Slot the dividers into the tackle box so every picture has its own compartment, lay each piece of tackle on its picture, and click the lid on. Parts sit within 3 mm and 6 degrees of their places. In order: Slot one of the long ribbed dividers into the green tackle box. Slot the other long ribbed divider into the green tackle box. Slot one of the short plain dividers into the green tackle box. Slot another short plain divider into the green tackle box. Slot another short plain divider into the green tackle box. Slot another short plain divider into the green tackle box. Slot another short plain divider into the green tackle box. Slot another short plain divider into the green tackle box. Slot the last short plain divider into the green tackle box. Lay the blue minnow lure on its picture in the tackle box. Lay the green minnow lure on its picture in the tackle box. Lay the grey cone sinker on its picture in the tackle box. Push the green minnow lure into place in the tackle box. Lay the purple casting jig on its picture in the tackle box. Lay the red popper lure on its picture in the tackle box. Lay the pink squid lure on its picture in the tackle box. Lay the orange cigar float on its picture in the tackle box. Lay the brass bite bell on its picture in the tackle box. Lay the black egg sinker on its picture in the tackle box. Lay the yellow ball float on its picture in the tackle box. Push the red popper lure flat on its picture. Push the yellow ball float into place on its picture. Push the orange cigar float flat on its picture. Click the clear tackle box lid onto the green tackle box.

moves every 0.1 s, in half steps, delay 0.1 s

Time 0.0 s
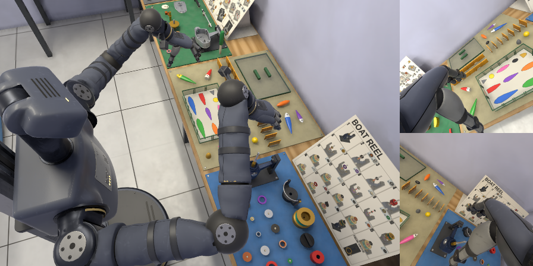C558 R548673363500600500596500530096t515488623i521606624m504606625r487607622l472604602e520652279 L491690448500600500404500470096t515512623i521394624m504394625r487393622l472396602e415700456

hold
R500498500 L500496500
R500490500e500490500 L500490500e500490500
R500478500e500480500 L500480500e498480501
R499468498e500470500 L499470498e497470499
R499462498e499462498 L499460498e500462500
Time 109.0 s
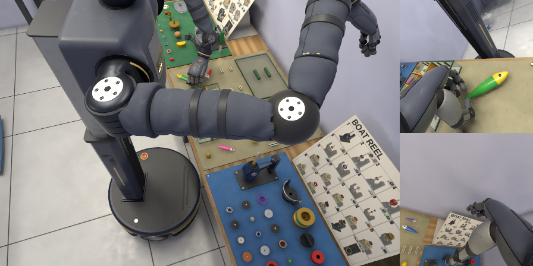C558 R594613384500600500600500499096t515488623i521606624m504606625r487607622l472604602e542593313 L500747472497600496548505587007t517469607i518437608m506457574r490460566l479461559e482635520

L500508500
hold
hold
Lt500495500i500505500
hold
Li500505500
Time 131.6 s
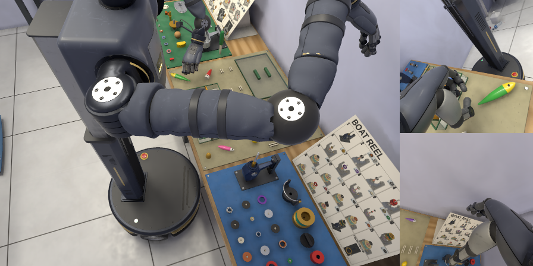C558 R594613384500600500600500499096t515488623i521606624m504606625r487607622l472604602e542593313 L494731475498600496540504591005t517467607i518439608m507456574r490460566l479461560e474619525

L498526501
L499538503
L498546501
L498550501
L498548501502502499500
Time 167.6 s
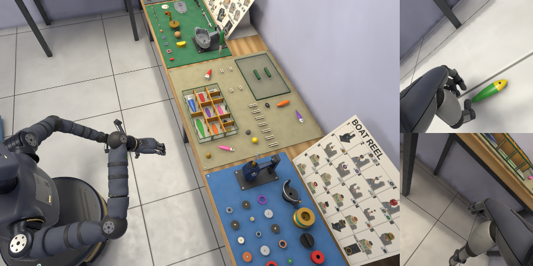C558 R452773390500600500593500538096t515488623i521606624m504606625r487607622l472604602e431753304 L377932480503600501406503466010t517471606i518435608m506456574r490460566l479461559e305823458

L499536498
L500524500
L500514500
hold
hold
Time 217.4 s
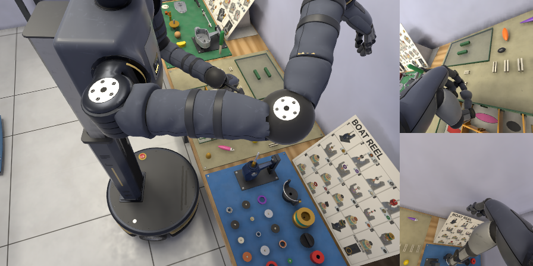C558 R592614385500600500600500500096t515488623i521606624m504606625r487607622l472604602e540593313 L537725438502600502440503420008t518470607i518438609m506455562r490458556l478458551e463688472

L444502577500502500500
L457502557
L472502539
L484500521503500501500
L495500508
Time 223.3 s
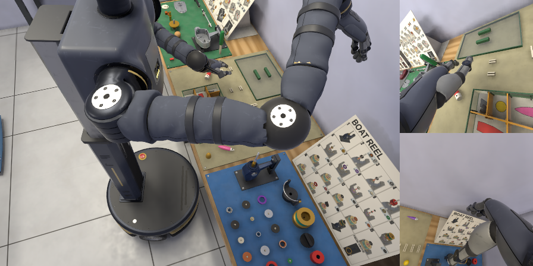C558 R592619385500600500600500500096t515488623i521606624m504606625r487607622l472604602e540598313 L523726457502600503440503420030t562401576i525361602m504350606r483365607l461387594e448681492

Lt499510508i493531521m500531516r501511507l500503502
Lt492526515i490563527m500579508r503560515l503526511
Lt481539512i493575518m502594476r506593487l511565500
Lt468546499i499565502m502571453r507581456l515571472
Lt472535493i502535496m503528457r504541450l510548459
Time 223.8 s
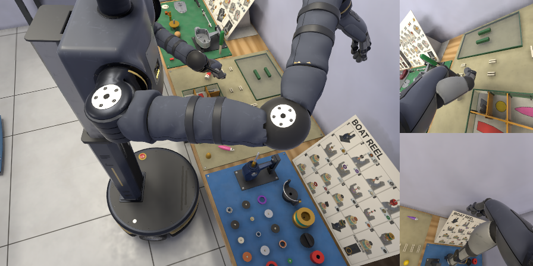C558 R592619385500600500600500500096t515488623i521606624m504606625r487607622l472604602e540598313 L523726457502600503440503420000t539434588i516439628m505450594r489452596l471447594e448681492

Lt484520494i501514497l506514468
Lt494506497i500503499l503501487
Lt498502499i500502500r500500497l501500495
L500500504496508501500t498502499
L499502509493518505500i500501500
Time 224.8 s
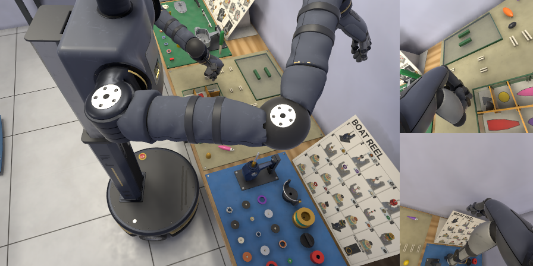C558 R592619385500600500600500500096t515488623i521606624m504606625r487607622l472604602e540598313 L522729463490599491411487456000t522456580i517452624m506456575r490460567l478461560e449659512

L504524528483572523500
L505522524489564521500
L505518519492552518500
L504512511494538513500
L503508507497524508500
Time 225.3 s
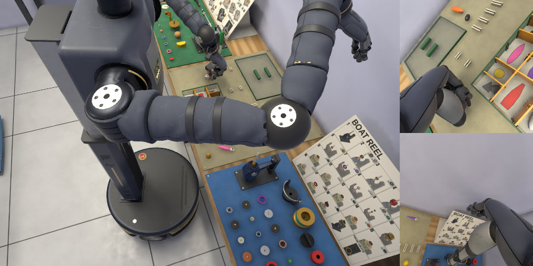C558 R592619385500600500600500500096t515488623i521606624m504606625r487607622l472604602e540598313 L522734468467594493406468508000t522456580i517452624m506456575r490460567l478461560e460645520

L500504504500514504500
hold
L500500500500500500500
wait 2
L499494498499506498500
L497488499500514494500
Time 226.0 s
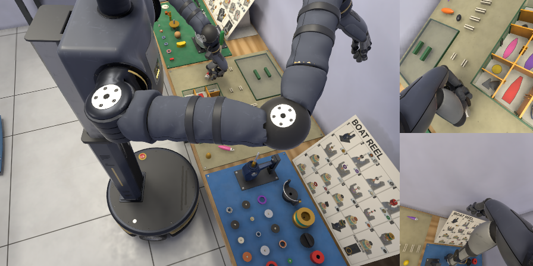C558 R592619385500600500600500500096t515488623i521606624m504606625r487607622l472604602e540598313 L522735469465594495407466513000t522456580i517452624m506456575r490460567l478461560e461645520

L497486497499526487500
L495486491497540482500
L493486488493556477500
L492486484488564475500
L492490484487558477500
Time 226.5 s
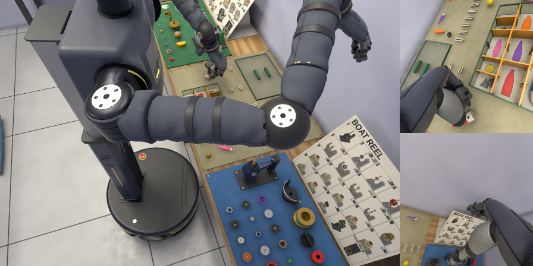C558 R592619385500600500600500500096t515488623i521606624m504606625r487607622l472604602e540598313 L522732468477597502412479542000t522456580i517452624m506456575r490460567l478461560e461637523

L493494488488546481500
L494498489488540485500
L496498491489538487500
L496498491489536489500
L496500491488534490500
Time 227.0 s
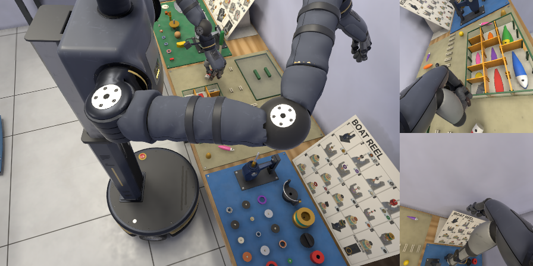C558 R592619385500600500600500500096t515488623i521606624m504606625r487607622l472604602e540598313 L521730464495600497439500579000t522456580i517452624m506456575r490460567l478461560e464631524

L496500489488534490500
L496500489486536490500e487530494
L495502487481546490500
L494504485475560490500
L498506484470570490500
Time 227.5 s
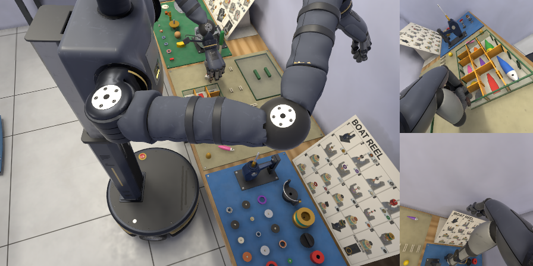C558 R592619385500600500600500500096t515488623i521606624m504606625r487607622l472604602e540598313 L520730460500599483473516595000t522456580i517452624m506456575r490460567l478461560e462641522

L498508484468572495500
L499510485471564498500
L499510487477554502500
L499510492484540504500
L500508496491526504500
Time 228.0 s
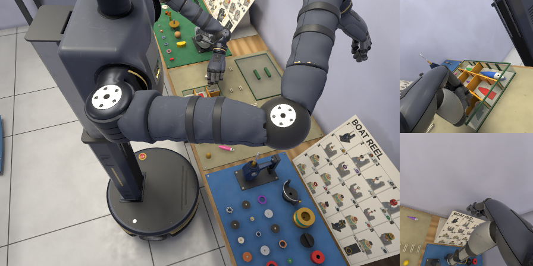C558 R592619385500600500600500500096t515488623i521606624m504606625r487607622l472604602e540598313 L519732456489592462524540589000t522456580i517452624m506456575r490460567l478461560e469659513

L499504498496514501500
hold
hold
hold
L502516499
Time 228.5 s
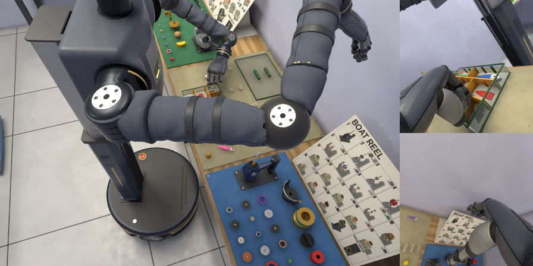C558 R592619385500600500600500500096t515488623i521606624m504606625r487607622l472604602e540598313 L519733455483590459534544583000t522456580i517452624m506456575r490460567l478461560e473663510

L502528499502498499500
L500528500
L501518502
L500512500
L500508500
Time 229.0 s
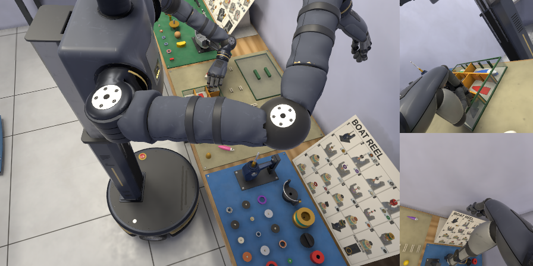C558 R592619385500600500600500500096t515488623i521606624m504606625r487607622l472604602e540598313 L519738456484590460534544584000t522456580i517452624m506456575r490460567l478461560e474665508

L500504500
hold
Lt499500500
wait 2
L498502501
hold
L502502499i500501500
L506502500
L508500499t501500500
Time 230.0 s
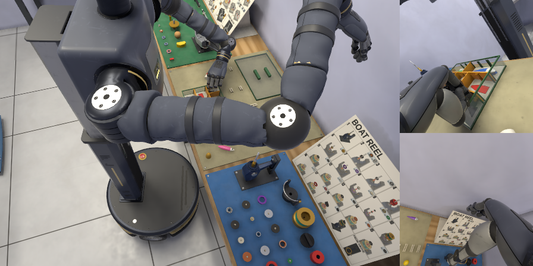C558 R592619385500600500600500500096t515488623i521606624m504606625r487607622l472604602e540598313 L519739456484590460534543584000t521456580i517452625m506456575r490460567l478461560e474666507

L508500499
L508502499i500499500
L507502497
L507502497t499500500
L507502497i500498501
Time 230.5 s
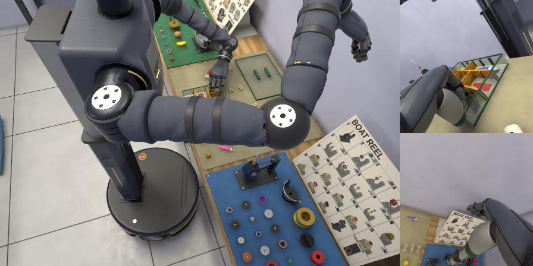C558 R592619385500600500600500500096t515488623i521606624m504606625r487607622l472604602e540598313 L521739455484590460534543584000t522456580i517454624m506456575r490460567l478461560e475667507

L507502497
L507502495
L507502495i499498501e512500498
L507502495
L507502497
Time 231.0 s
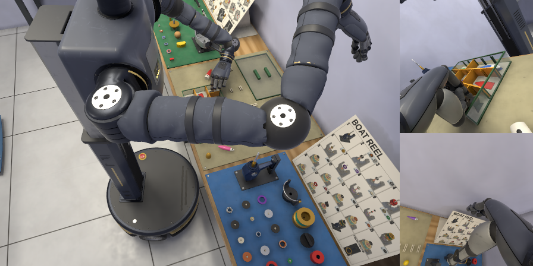C558 R592619385500600500600500500096t515488623i521606624m504606625r487607622l472604602e540598313 L523740454484590460534543584000t521456580i517451625m506456575r490460567l478461560e478667505

L505502496i500501500
hold
hold
L500500500
hold
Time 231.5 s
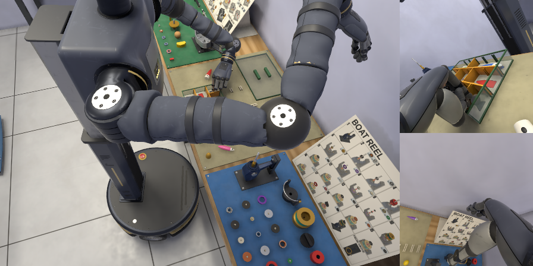C558 R592619385500600500600500500096t515488623i521606624m504606625r487607622l472604602e540598313 L524740454484590460534543584000t521456580i517452625m506456575r490460567l478461560e478668505

hold
L502494499498502501500
L504488499
L504472499
L502460499502500499500
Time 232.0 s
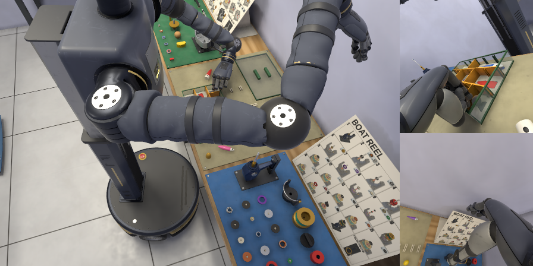C558 R592619385500600500600500500096t515488623i521606624m504606625r487607622l472604602e540598313 L525739454483590459534544583000t521456580i517453624m506456575r490460567l478461560e479668505

L507468495518500495500
L513488489533500492500
L520498484546502487500
L525502482554502484500
L527502481556502485500
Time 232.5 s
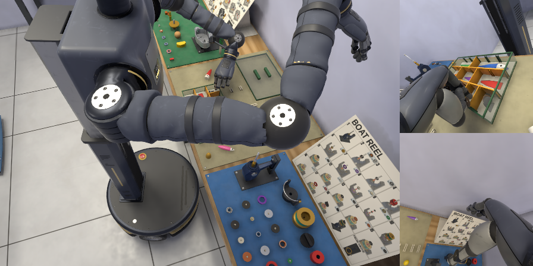C558 R592619385500600500600500500096t515488623i521606624m504606625r487607622l472604602e540598313 L528733452488597480537523590000t521456580i517453624m506456575r490460567l478461560e479662509

L527504481556502485500
L525504482550500485500
L520504486540500487500
L514504491529500491500
L507504495518500495500
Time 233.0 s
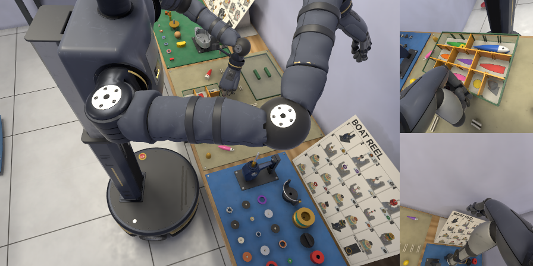C558 R592619385500600500600500500096t515488623i521606624m504606625r487607622l472604602e540598313 L535735450501596527538475589000t521456580i517453624m506456575r490460567l478461560e488663505

L503502497507500497500
hold
hold
L499490503496496501500
L497480503492492501500
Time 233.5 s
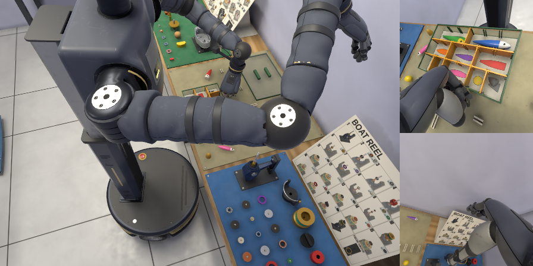C558 R592619385500600500600500500096t515488623i521606624m504606625r487607622l472604602e540598313 L536735449504594534537467587000t521456580i517453624m506456575r490460567l478461560e490664504

L490474508482480503500
L480474514472470504500
L465480522465460503500
L454488526458454501500
L449498528456450495500
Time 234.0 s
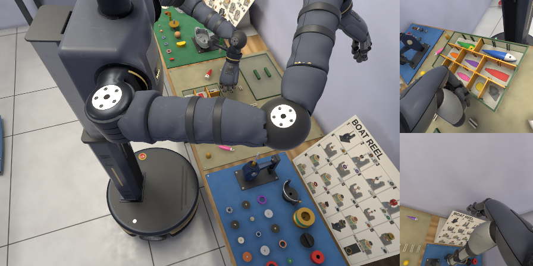C558 R592619385500600500600500500096t515488623i521606624m504606625r487607622l472604602e540598313 L531729451496599515517485597000t521456580i517453624m506456575r490460567l478461560e480658512

L449506528456450491500
L456514525462458491500
L467518521470464490500
L479518512480474493500e465486505
L486514508487484494500
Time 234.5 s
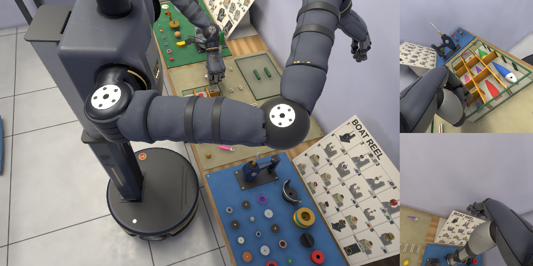C558 R592619385500600500600500500096t515488623i521606624m504606625r487607622l472604602e540598313 L520731457504598479478522595000t521456580i517453624m506456575r490460567l478461560e460643521

L493508505
hold
hold
L499516498500498500500
L497530499
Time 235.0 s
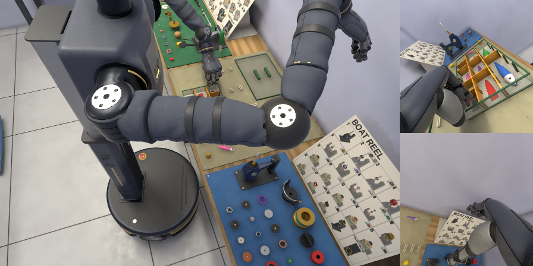C558 R592619385500600500600500500096t515488623i521606624m504606625r487607622l472604602e540598313 L518733458508596474472528592000t521456580i517453624m506456575r490460567l478461560e457643521

L498532501
L500526500
L500518500
L500510500
L502504499
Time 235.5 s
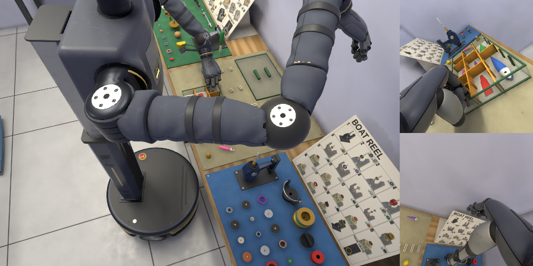C558 R592619385500600500600500500096t515488623i521606624m504606625r487607622l472604602e540598313 L518740458508596474471528591000t521456580i517453624m506456575r490460567l478461560e455650518

L505500496
L507500497
L507500497
L507500497
L506500498
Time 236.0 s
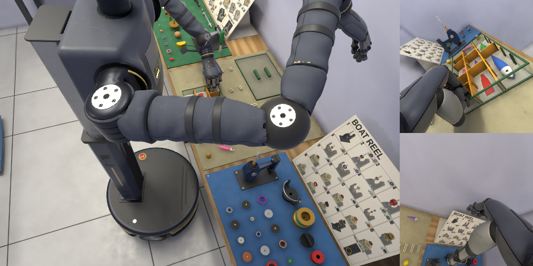C558 R592619385500600500600500500096t515488623i521606624m504606625r487607622l472604602e540598313 L519740457508596474471528592000t521456580i518455624m506456575r490460567l478461560e456651518

L504500499
Li499496501
L500498500
L498494501
L498484501i499496501
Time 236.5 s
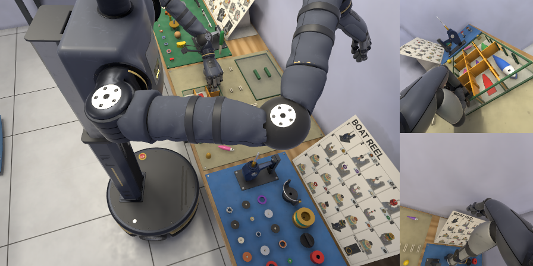C558 R592619385500600500600500500096t515488623i521606624m504606625r487607622l472604602e540598313 L520740457508596474471528592000t521456580i518454624m506456575r490460567l478461560e456651518

L500472500i500498501
L500468500
L502470499503500503500
L516472498516502509500
L533474498532504516500
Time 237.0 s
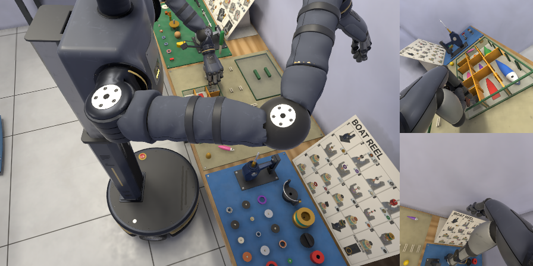C558 R592619385500600500600500500096t515488623i521606624m504606625r487607622l472604602e540598313 L520734457508596475470527592000t521456580i518452625m506456575r490460567l478461560e457645520

L545478500542502520500
L550486502545500523500
L551492504545500522500
L547496506544500520500
L538498505536500516500
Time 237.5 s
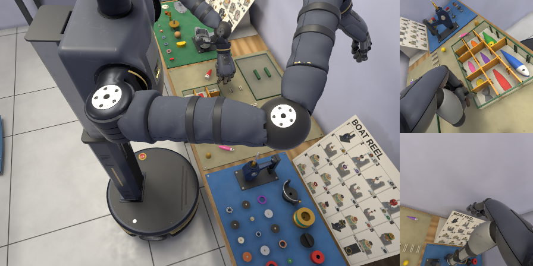C558 R592619385500600500600500500096t515488623i521606624m504606625r487607622l472604602e540598313 L530729459490599510471488595000t521456580i518452625m506456575r490460567l478461560e472647519

L529500502526500512500
L515500501513500506500
L504500499505500502500
L500500500
hold
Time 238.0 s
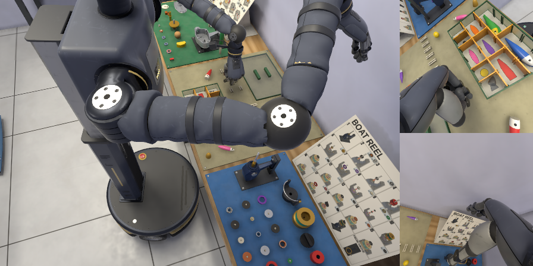C558 R592619385500600500600500500096t515488623i521606624m504606625r487607622l472604602e540598313 L537729460480594529473466590000t521456580i518452625m506456575r490460567l478461560e481654514

hold
L495500498492506497500
L488500496485512495500
L481500494476522492500
L474502495466530489500
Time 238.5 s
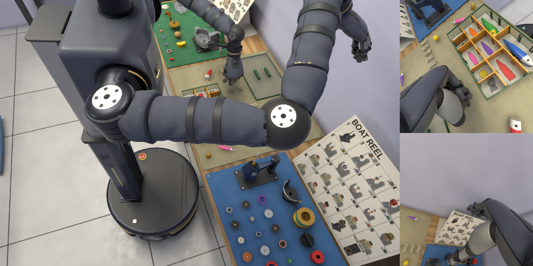C558 R592619385500600500600500500096t515488623i521606624m504606625r487607622l472604602e540598313 L536729460483595525477471593000t521456580i518452625m506456575r490460567l478461560e480653515

L470506494455538489500
L467510493450544491500
L469512491445546495500
L470512490444546500500
L475512490452542503500
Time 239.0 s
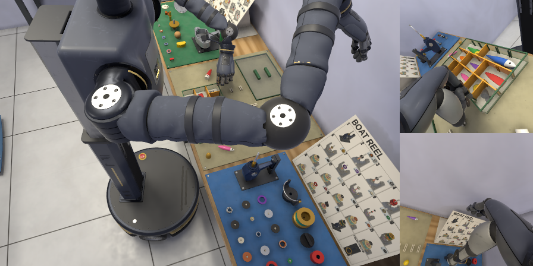C558 R592619385500600500600500500096t515488623i521606624m504606625r487607622l472604602e540598313 L528731457494599489511512599000t521456580i518452625m506456575r490460567l478461560e473653516

L482510492462534506500
L487508494472524506500
L492506497482516505500
L495504498
hold
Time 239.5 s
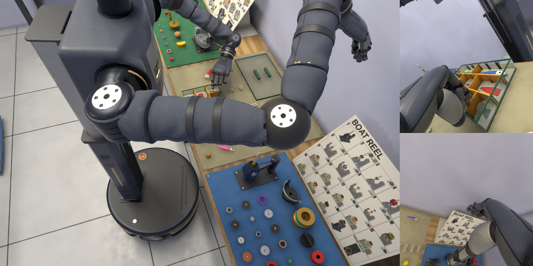C558 R592619385500600500600500500096t515488623i521606624m504606625r487607622l472604602e540598313 L523733454483590460535544583000t521456580i518452625m506456575r490460567l478461560e478663509

hold
hold
L500516500
L498530501
L497530499
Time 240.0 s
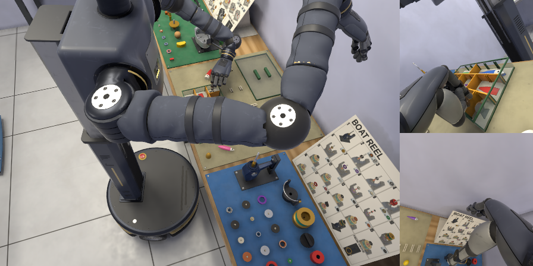C558 R592619385500600500600500500096t515488623i521606624m504606625r487607622l472604602e540598313 L523735454482590460536544583000t521456580i518452625m506456575r490460567l478461560e478664508

L500520500
L500512500
L500506500
L501504504
L502502506
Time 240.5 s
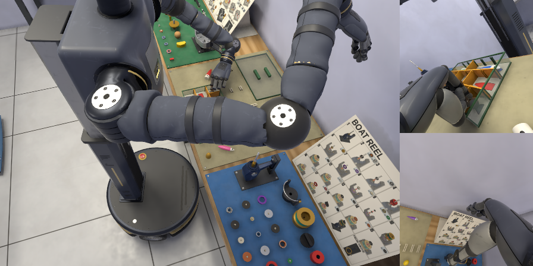C558 R592619385500600500600500500096t515488623i521606624m504606625r487607622l472604602e540598313 L523740454482590460535544583000t521456580i518452625m506456575r490460567l478461560e479667506

L503498507
L503498507
L503498507
L505498507
hold
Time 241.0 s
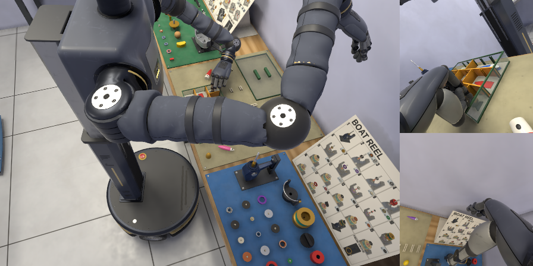C558 R592619385500600500600500500096t515488623i521606624m504606625r487607622l472604602e540598313 L523739456482590460536544583000t521456580i517452625m506456575r490460567l478461560e479666506

hold
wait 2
L497498499
hold
L499498503
hold
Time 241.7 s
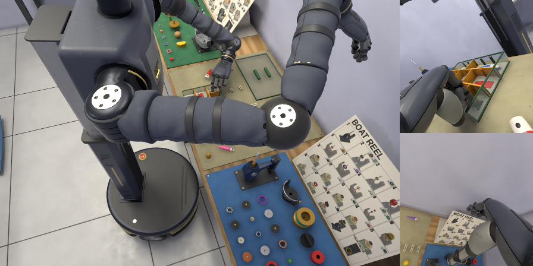C558 R592619385500600500600500500096t515488623i521606624m504606625r487607622l472604602e540598313 L523739456482590460536544583000t521456580i517452625m506456575r490460567l478461560e479666506

L501502502
L501504502
L500504500
L500504500
Lt501500500
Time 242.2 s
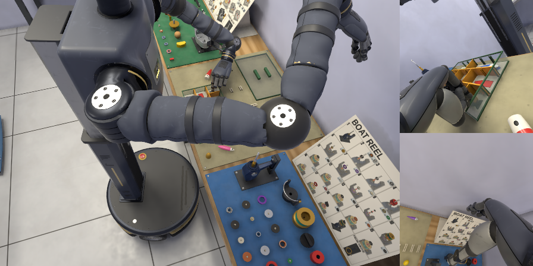C558 R592619385500600500600500500096t515488623i521606624m504606625r487607622l472604602e540598313 L524739456482590460535544583000t521455580i517452625m506456575r490460567l478461560e479666506

L500504500500502500500
hold
Lt500501501i499501500
hold
hold
Li500502499
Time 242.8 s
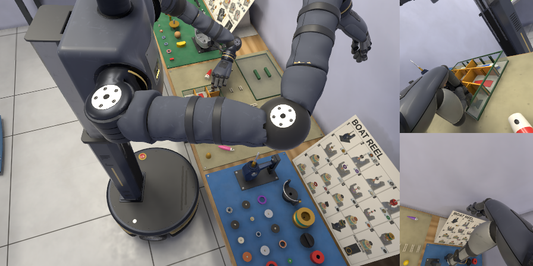C558 R592619385500600500600500500096t515488623i521606624m504606625r487607622l472604602e540598313 L524739456482590460536544582000t521455580i517452625m506456575r490460567l478461560e480666506

hold
Li500501500
Li499499500
hold
Lt500502501i500501500
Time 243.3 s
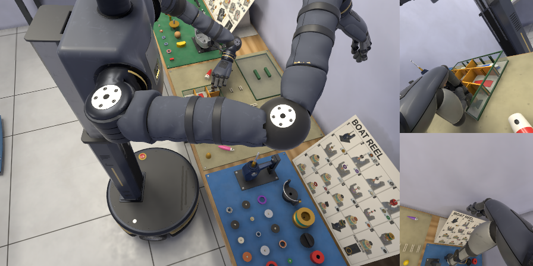C558 R592619385500600500600500500096t515488623i521606624m504606625r487607622l472604602e540598313 L524739456482590460536544582000t521455580i517452625m506456575r490460567l478461560e480666506

L497500499505500496500i499498501
L499496496514500492500i499499500
L499494496521500492500i500503499e491474523
L499494496520500490500t500499500i500503499
L499498496514500492500i500502500
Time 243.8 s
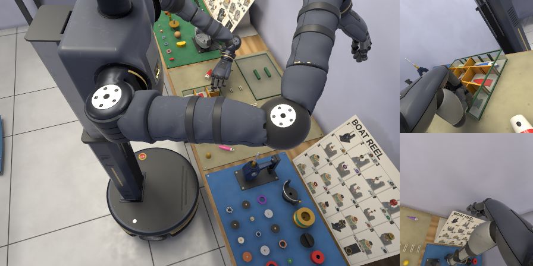C558 R592619385500600500600500500096t515488623i521606624m504606625r487607622l472604602e540598313 L524739456487595471538532587000t521457581i517452625m506456575r490460567l478461560e478662509

L497504497i500499500
L500506500502500499500
hold
L500504500
hold
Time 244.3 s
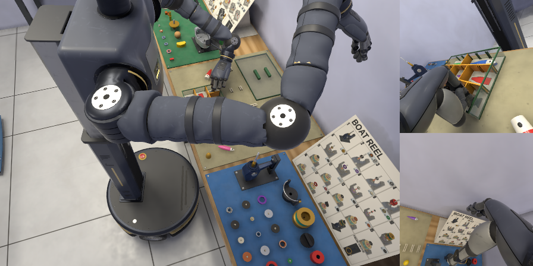C558 R592619385500600500600500500096t515488623i521606624m504606625r487607622l472604602e540598313 L524739456489596475539527588000t521456581i518454624m506456575r490460567l478461560e478662510

hold
Li499497501
L501502502
L504502505i499496501
L504502505
L504502505
L504502505i499496501
L504502505
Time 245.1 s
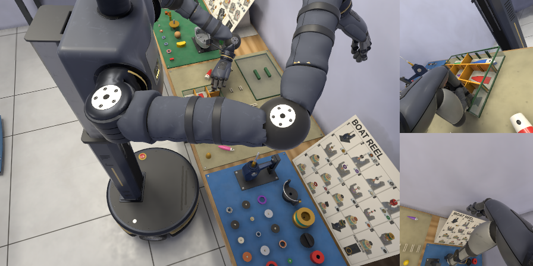C558 R592619385500600500600500500096t515488623i521606624m504606625r487607622l472604602e540598313 L524739457489596475539527588000t521456581i517452624m506456575r490460567l478461560e478662510

L502502506
L502502506i499496501
hold
hold
hold
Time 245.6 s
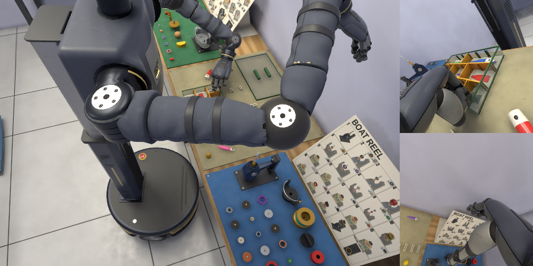C558 R592619385500600500600500500096t515488623i521606624m504606625r487607622l472604602e540598313 L525739458489596475539527588000t521456581i517452625m506456575r490460567l478461560e478662510

L503502501
L503500503
L503500503
L504500505
L504500505
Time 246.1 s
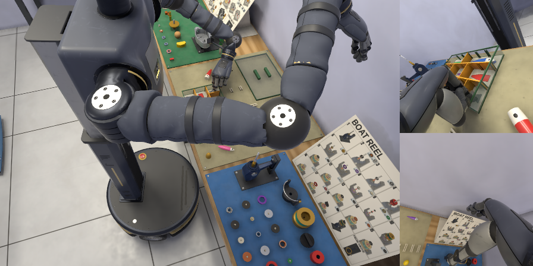C558 R592619385500600500600500500096t515488623i521606624m504606625r487607622l472604602e540598313 L525739459489596475539527588000t521456581i517451625m506456575r490460567l478461560e478662510

L504502505
L504502505
L502502506
L502504506
hold
